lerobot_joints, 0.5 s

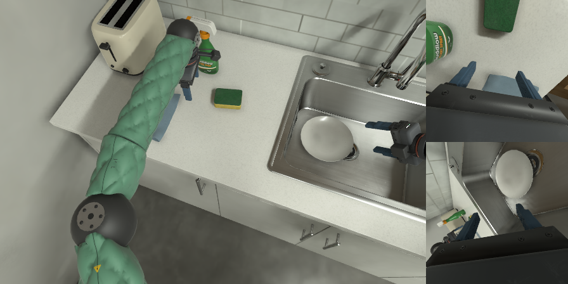R joints 78 98 -92 131 -120 36 -59, 610 -516 986, 69 19 -70, -68 -18 -71, 80. L joints 88 1 -87 43 86 -90 -83, 1017 -95 1000, 0 1 -100, -82 58 0, 88. Torso joints 689. Camera 441 34 1738, 43 -13 -89, -40 -92 -6
{"right_j1.pos": 78.2, "right_j2.pos": 98.5, "right_j3.pos": -92.2, "right_j4.pos": 130.5, "right_j5.pos": -119.9, "right_j6.pos": 36.2, "right_j7.pos": -59.2, "right_grip.pos": 73, "left_j1.pos": 87.7, "left_j2.pos": 1.2, "left_j3.pos": -87.2, "left_j4.pos": 43.4, "left_j5.pos": 85.8, "left_j6.pos": -89.9, "left_j7.pos": -83.2, "left_grip.pos": 80, "t1.pos": 689.0}

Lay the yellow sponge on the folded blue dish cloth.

{"right_j1.pos": 78.2, "right_j2.pos": 98.4, "right_j3.pos": -92.1, "right_j4.pos": 130.6, "right_j5.pos": -119.9, "right_j6.pos": 36.4, "right_j7.pos": -59.1, "right_grip.pos": 73, "left_j1.pos": 87.8, "left_j2.pos": -3.7, "left_j3.pos": -88.5, "left_j4.pos": 45.2, "left_j5.pos": 86.8, "left_j6.pos": -89.1, "left_j7.pos": -72.6, "left_grip.pos": 80, "t1.pos": 687.4}
